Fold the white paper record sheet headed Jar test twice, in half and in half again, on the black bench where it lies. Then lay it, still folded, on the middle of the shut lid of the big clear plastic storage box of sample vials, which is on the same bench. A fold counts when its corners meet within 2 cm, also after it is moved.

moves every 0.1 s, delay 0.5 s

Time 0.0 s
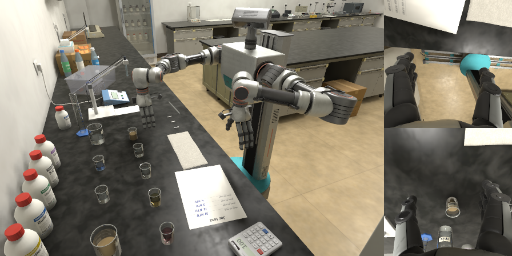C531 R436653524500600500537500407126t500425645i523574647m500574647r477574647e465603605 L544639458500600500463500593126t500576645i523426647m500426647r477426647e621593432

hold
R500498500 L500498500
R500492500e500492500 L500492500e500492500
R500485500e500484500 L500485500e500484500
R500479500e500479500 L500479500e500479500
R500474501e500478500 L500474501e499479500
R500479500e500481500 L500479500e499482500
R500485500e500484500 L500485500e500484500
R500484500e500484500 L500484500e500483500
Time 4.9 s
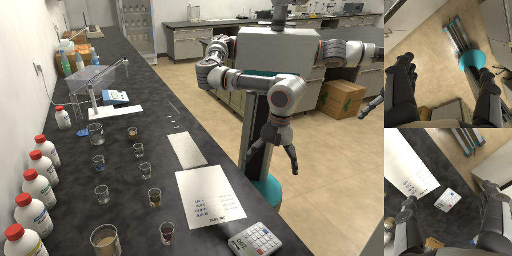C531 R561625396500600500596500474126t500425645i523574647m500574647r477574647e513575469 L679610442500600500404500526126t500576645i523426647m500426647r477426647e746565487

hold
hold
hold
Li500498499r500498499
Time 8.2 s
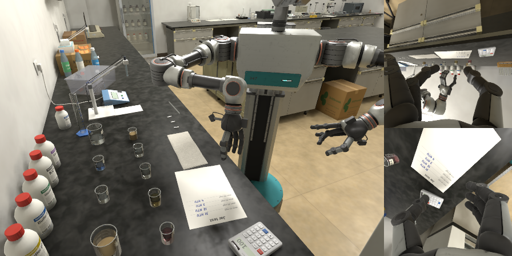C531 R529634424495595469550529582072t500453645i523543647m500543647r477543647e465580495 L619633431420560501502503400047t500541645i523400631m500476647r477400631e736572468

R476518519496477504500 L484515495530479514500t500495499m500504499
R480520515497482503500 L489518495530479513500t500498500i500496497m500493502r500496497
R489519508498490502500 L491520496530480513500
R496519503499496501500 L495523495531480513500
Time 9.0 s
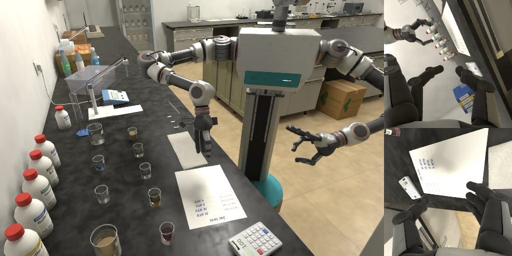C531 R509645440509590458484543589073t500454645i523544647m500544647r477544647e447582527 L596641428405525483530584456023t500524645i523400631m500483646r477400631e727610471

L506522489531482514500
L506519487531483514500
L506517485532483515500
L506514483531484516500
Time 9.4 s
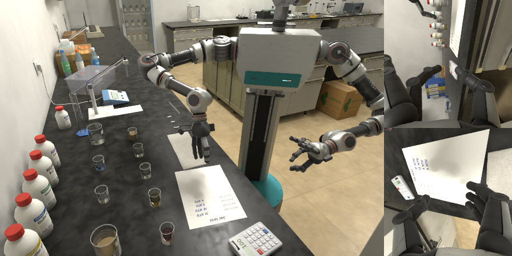C531 R508653440510590457480544588073t500454645i523544647m500544647r477544647e447585529 L594652425408521466520598508027t500523644i523397629m500479646r477397629e721632487

L506510482530486517500
L506507483530487519500
L505507486530488519500
L504508488530489519500
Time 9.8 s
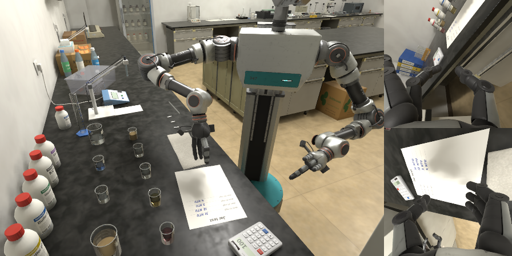C531 R508654441510590457480544588073t500454645i523544647m500544647r477544647e447586529 L597662420415524454493583555027t500523644i523397629m500479646r477397629e713645500

L503507490530489520500
L502507493530490521500
L501507497530492521500
L500506500530493522500
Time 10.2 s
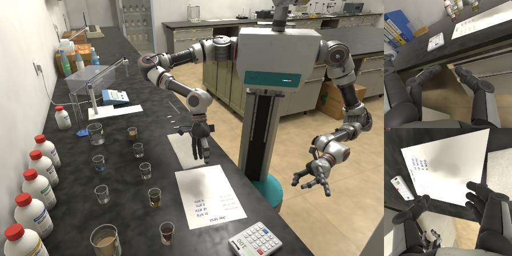C531 R508654441509590457480544588073t500454645i523544647m500544647r477544647e447586529 L599667412419526448461542582027t500523644i523397629m500479646r477397629e705651505

L498504501529494523500
L497502502528495523500
L497500503528495524500
L496498504528496525500
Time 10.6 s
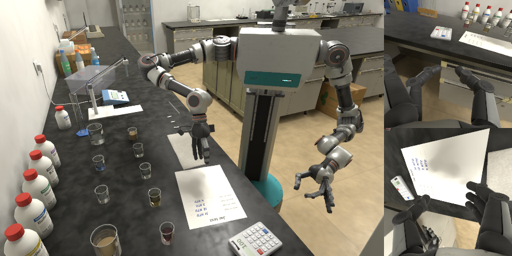C531 R508654441509590457480544588073t500454645i523544647m500544647r477544647e447586529 L601670408419526447443487581027t500523644i523397629m500479646r477397629e698655508

L495495506527498525500
L491496505527498526500
L484501502527498526500
L479508497520499520500
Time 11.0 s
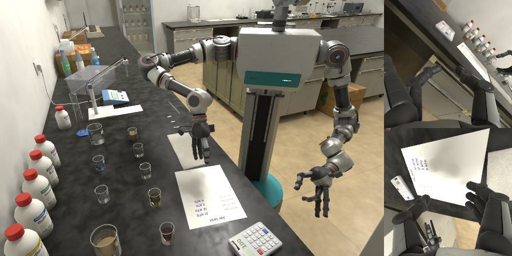C531 R508654440509590457480544588073t500454645i523544647m500544647r477544647e447586529 L600672408416520450450435558027t500523644i523397629m500479646r477397629e695657510

L477515492510499510500
L482514491
L492507495500500500500
hold
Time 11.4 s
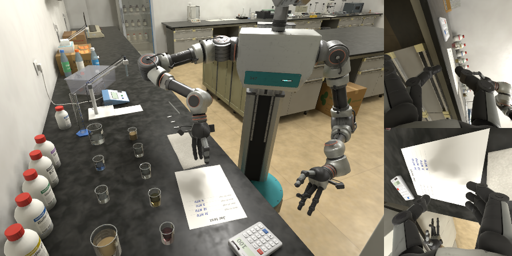C531 R508654441509590457480544588073t500454645i523544647m500544647r477544647e447586529 L596670411412506452486402514027t500523644i523397629m500479646r477397629e689659512

hold
hold
hold
hold
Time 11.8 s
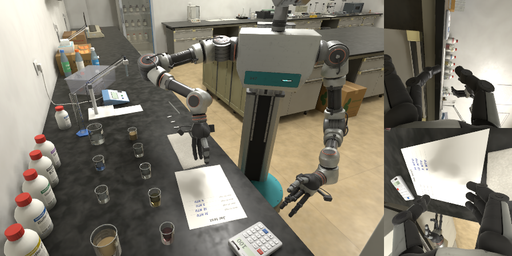C531 R508654440509590457480544588073t500454645i523544647m500544647r477544647e447586529 L588675408412500452500400500027t500523644i523397629m500479646r477397629e681661510

hold
R499500500 L500500500
hold
hold
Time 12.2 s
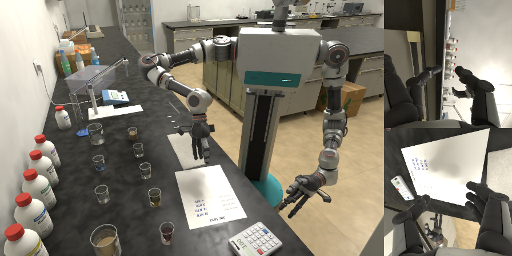C531 R508654440510590457480544588073t500454645i523544647m500544647r477544647e447586529 L588675408412500452500400500027t500523644i523397629m500479646r477397629e681661510

hold
Rt500486500
Rt500492502
Rt500486500
Rt500481497
Rt500481496
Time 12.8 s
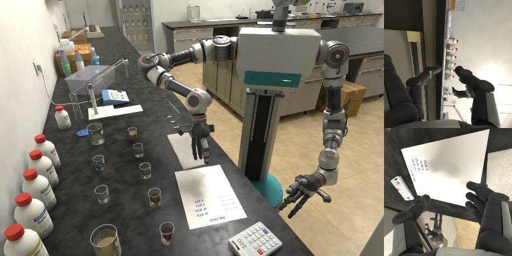C531 R507654440510590457480544588073t500454645i523544647m500544647r477544647e447586529 L588675408412500452500400500027t500523644i523397629m500479646r477397629e681661510

Rt500483496
Rt500486496
Rt500488496
Rt500489496
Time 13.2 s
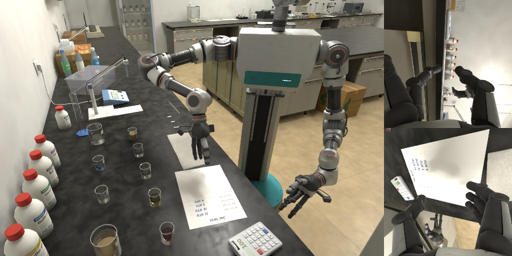C531 R507654440509590457480544588084t500443646i523544647m500544647r477544647e447586529 L588675408412500452500400500027t500523644i523397629m500479646r477397629e681661510

Rt500490496
Rt500491496
Rt500491495
R500503500t500491494
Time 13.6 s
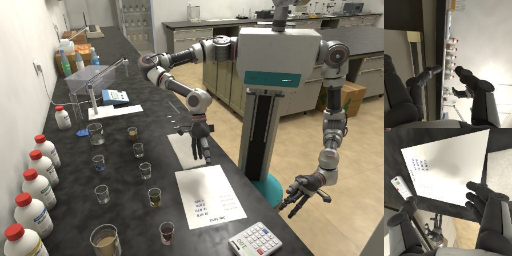C531 R507654440509590457480544588103t500423642i523544647m500544647r477544647e447586529 L588675408412500452500400500027t500523644i523397629m500479646r477397629e681661510

R498516501t500492495e502503498
R496529502t500495496
R496529501t500498498
R498523501
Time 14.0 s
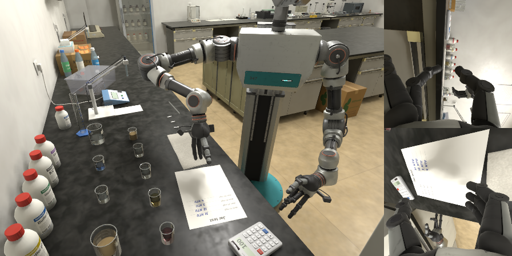C531 R507654440509590457480544588115t500412638i523544647m500544647r477544647e447586529 L588675408412500452500400500027t500523644i523397629m500479646r477397629e681661510

R499519501t500501500
R500517500 L500500500
R500510500
R500503500
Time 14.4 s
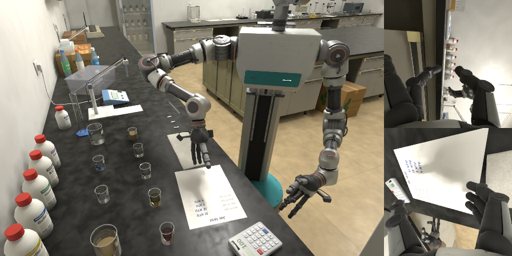C531 R506662441509590458480544588122t500404633i523544647m500544647r477544647e447587529 L588675408412500452500400500027t500523644i523397629m500479646r477397629e681660510

Rt500499500
hold
hold
hold
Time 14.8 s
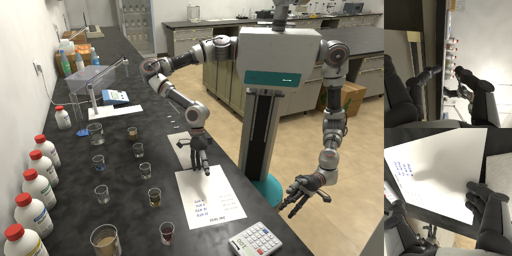C531 R506670441509590457480544588121t500405632i523544646m500544646r477544646e448592529 L588675408412500452500400500027t500523644i523397629m500479646r477397629e681660510

R500503500
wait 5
R511503501500496500500 L500507500
R523502501500493500500 L500512500
R527502501500491500500 L500508499
R527502501500491499500
R527502501499491499500 L500501500
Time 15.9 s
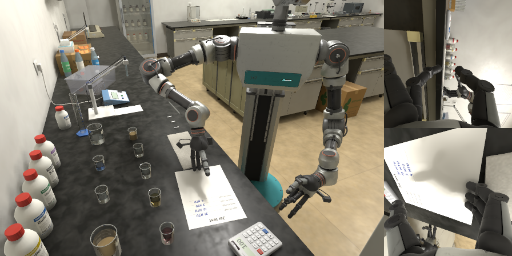C531 R506670441509590458480543588121t500404632i523543646m500543646r477543646e448592528 L588675408412500452500400500027t500523644i523397629m500479646r477397629e681660510

R528502501499491500500
R528502501500491500500
R526502500499491499500
R515501502493495496500
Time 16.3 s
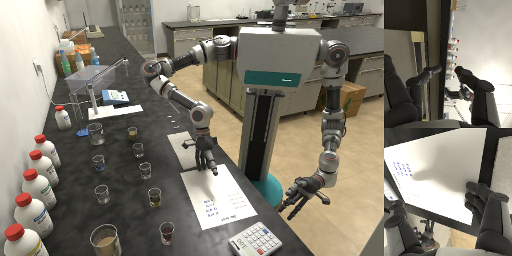C531 R514670441513590459472543586121t500404632i523543646m500543646r477543646e450593525 L588678408412500452500400500027t500523644i523397629m500479646r477397629e679661510

R504499505488498493500
R498498507486499491500
R496498506485500491500
R496498506485501491500
